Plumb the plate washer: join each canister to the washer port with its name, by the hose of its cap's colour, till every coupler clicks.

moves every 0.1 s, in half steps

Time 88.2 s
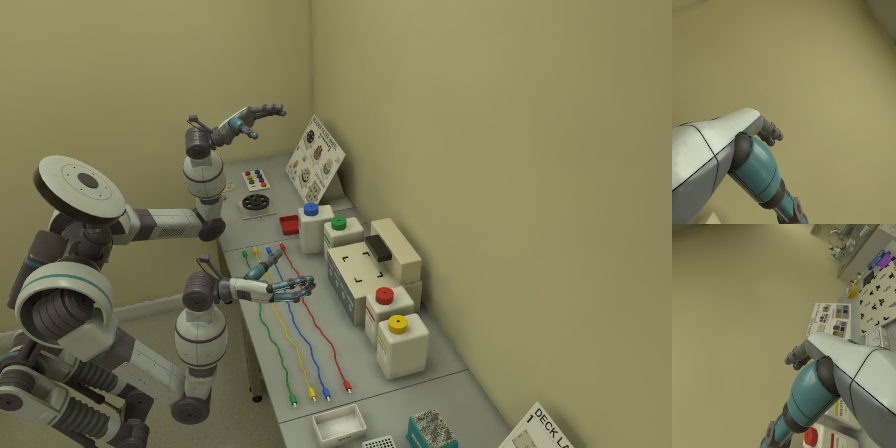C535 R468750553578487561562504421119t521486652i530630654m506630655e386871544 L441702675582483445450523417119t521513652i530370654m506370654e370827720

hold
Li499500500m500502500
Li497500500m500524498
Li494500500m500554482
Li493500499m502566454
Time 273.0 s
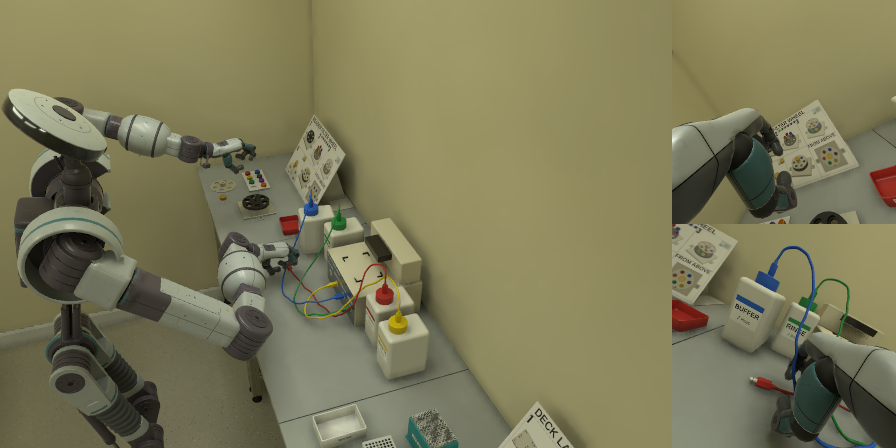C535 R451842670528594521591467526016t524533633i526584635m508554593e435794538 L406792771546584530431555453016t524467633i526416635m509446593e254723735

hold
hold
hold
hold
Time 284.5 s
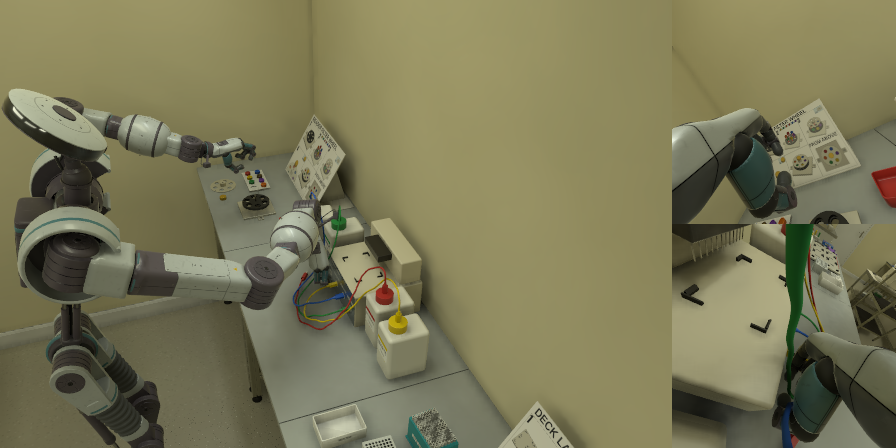C535 R482839655502597524518523404011t525536633i526581635m509554593e443770562 L406792772545584531431555453016t524467633i526416635m509446593e254723735

R480502495
hold
Ri500499500
hold
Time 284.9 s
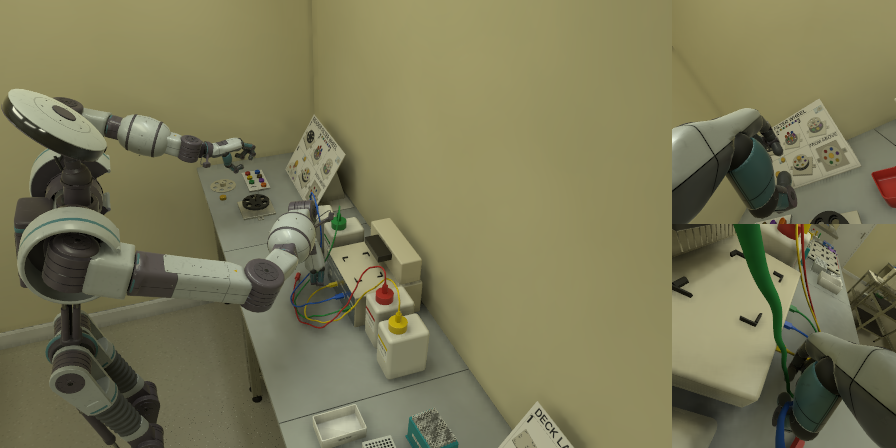C535 R480840654502597523519523404009t525537633i526580635m509554593e444771560 L406792772545584531431555453016t524467633i526416635m509446593e254723735

hold
R500498500500498500500i500499500
R502498501t500504500i501495500
R504500502500498500500
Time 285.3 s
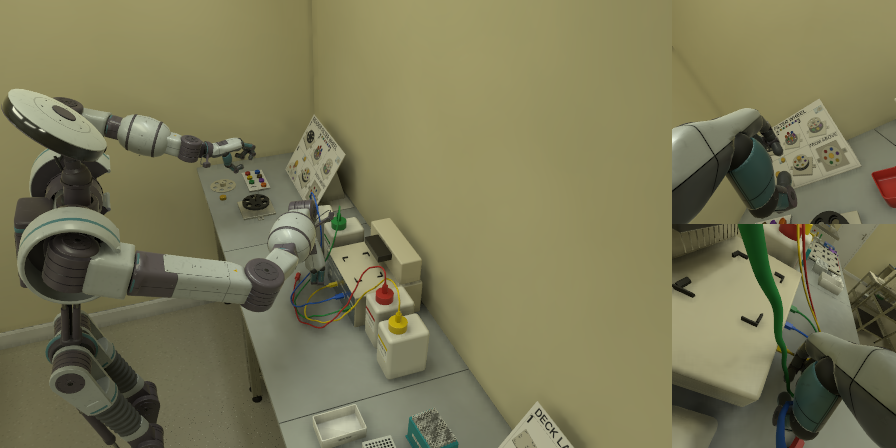C535 R480839654501597523519523405006t524539634i527576635m509554593e444770560 L406792772545584531431555453016t524467633i526416635m509446593e254723735

R504502502t500504500i501495500
R504500502t499503500i500495500
Ri500495500
R503498499t500503499i500495500
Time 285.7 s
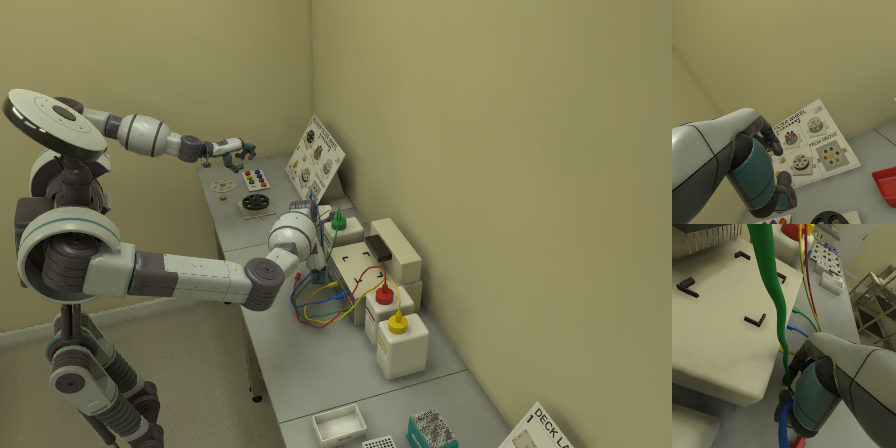C535 R481839654501597523520523405000t524542634i527570635m509555593e444770561 L406792772545584531431555453016t524467633i526416635m509446593e254723735

R503500499t500504499i500495500
Rt500504500i500495500
Rt500504500i501495499
Rt500504500i501495499
R498500499t500501500i499505500
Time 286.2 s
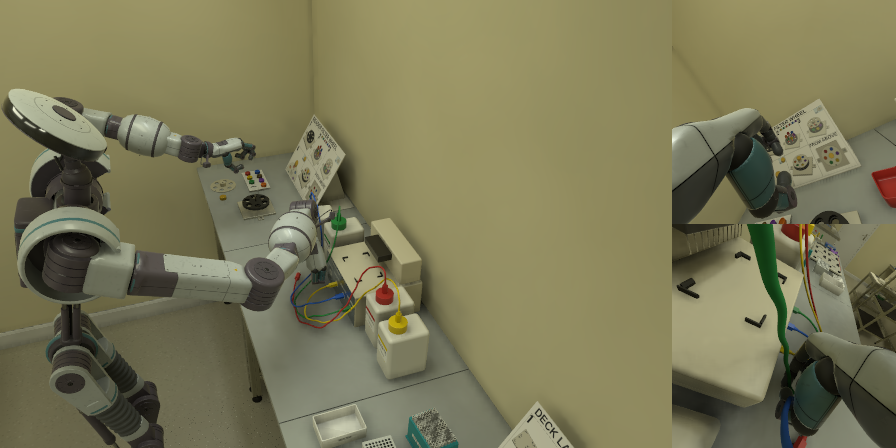C535 R481839654501597523520523405000t524546633i528565636m509555593e444770561 L406792772545584531431555453016t524467633i526416635m509446593e254723735

R494494499t500497500i499509500
R487488499t500500499i499506499
R486484498t500497500i499504500
R484486497i500501500
